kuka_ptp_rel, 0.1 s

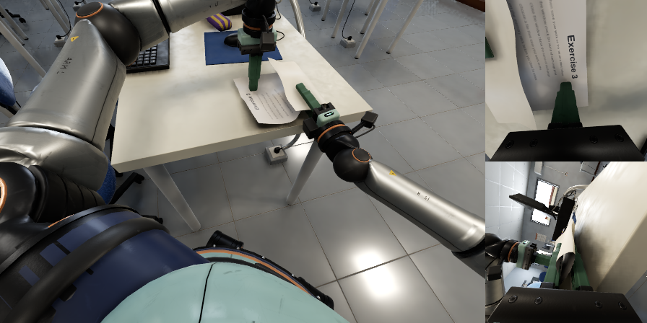R joints 62 22 -83 101 -24 -32 -15, 542 114 772, 70 71 0, 16 -16 -97, 14. L joints 97 37 -86 74 -88 101 -98, 530 242 753, 0 3 -100, -70 72 2, 0. Torso joints 75. Camera 101 35 1083, 49 27 -83, 49 -87 0

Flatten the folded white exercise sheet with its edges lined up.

R: PTP_REL {A1 -0.57, A2 -0.41, A3 0.20, A4 0.29, A5 -0.10, A6 -0.53, A7 0.30}
L: GRIP(0.2)
